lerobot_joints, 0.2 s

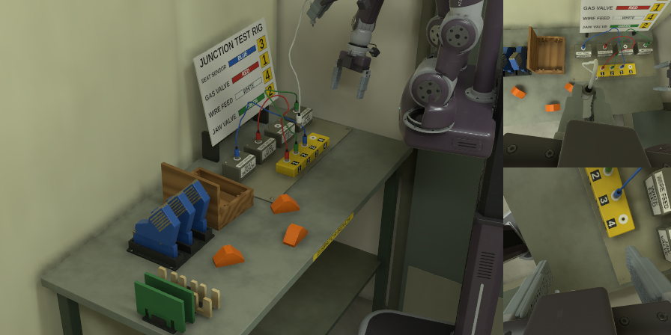R joints 27 9 60 92 41 25 -131, 363 -275 234, 12 25 -96, 91 -41 1, 94. L joints -4 -18 4 114 18 50 -32, 391 107 632, 50 -27 -82, -47 -88 0, 14. Torso joints 908. Base. Camera -66 2074 1381, 26 -81 -52, -95 -31 0
{"right_j1.pos": 26.7, "right_j2.pos": 8.5, "right_j3.pos": 59.9, "right_j4.pos": 92.0, "right_j5.pos": 41.0, "right_j6.pos": 25.1, "right_j7.pos": -130.7, "right_grip.pos": 100, "left_j1.pos": -4.0, "left_j2.pos": -18.0, "left_j3.pos": 3.6, "left_j4.pos": 113.6, "left_j5.pos": 18.5, "left_j6.pos": 49.6, "left_j7.pos": -32.2, "left_grip.pos": 15, "t1.pos": 907.6, "forward.pos": 0.0, "left.pos": 0.0, "turn_left.pos": 0.0}

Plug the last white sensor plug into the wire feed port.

{"right_j1.pos": 26.8, "right_j2.pos": 8.5, "right_j3.pos": 60.0, "right_j4.pos": 92.0, "right_j5.pos": 41.0, "right_j6.pos": 25.1, "right_j7.pos": -130.7, "right_grip.pos": 100, "left_j1.pos": -4.0, "left_j2.pos": -18.0, "left_j3.pos": 3.6, "left_j4.pos": 113.6, "left_j5.pos": 18.5, "left_j6.pos": 49.6, "left_j7.pos": -32.2, "left_grip.pos": 0, "t1.pos": 907.6, "forward.pos": 0.4, "left.pos": -0.4, "turn_left.pos": 0.0}
